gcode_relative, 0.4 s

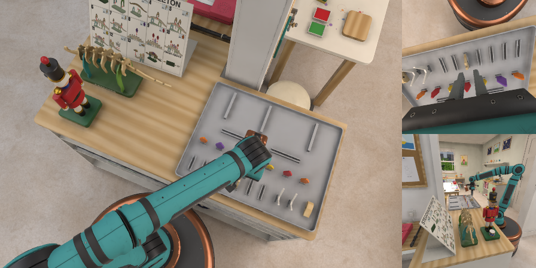R 407 -225 125, 0 1 -100, -1 100 1, 21. Base. Camera 135 -189 1146, 32 13 -94, 39 -92 1

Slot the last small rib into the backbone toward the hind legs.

G91 G1 X-0.6 Y-2.1 Z-36.0 A0.4 B0.0 C-0.5 S21.4
